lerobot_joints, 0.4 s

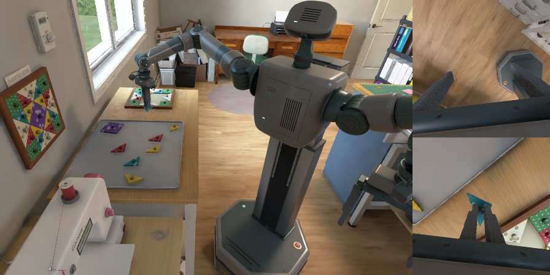R joints 63 113 -82 98 -82 72 -16, 253 -760 920, -1 1 -100, 3 -100 -1, 14. L joints -14 119 20 120 117 -80 36, 440 434 1118, 0 0 -100, 0 -100 0, 128. Torso joints 702. Base. Camera 954 390 1594, -60 -57 -56, -71 70 5
{"right_j1.pos": 63.5, "right_j2.pos": 112.6, "right_j3.pos": -82.4, "right_j4.pos": 98.3, "right_j5.pos": -82.1, "right_j6.pos": 72.3, "right_j7.pos": -16.3, "right_grip.pos": 11, "left_j1.pos": -13.7, "left_j2.pos": 119.0, "left_j3.pos": 20.3, "left_j4.pos": 119.9, "left_j5.pos": 116.9, "left_j6.pos": -80.0, "left_j7.pos": 36.2, "left_grip.pos": 100, "t1.pos": 701.7, "forward.pos": 0.0, "left.pos": 0.0, "turn_left.pos": 0.0}

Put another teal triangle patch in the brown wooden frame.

{"right_j1.pos": 64.4, "right_j2.pos": 110.2, "right_j3.pos": -86.3, "right_j4.pos": 75.5, "right_j5.pos": -76.3, "right_j6.pos": 73.0, "right_j7.pos": -20.1, "right_grip.pos": 6, "left_j1.pos": -13.7, "left_j2.pos": 119.1, "left_j3.pos": 20.3, "left_j4.pos": 119.8, "left_j5.pos": 116.9, "left_j6.pos": -80.1, "left_j7.pos": 36.2, "left_grip.pos": 100, "t1.pos": 701.2, "forward.pos": 0.1, "left.pos": 0.1, "turn_left.pos": 0.0}
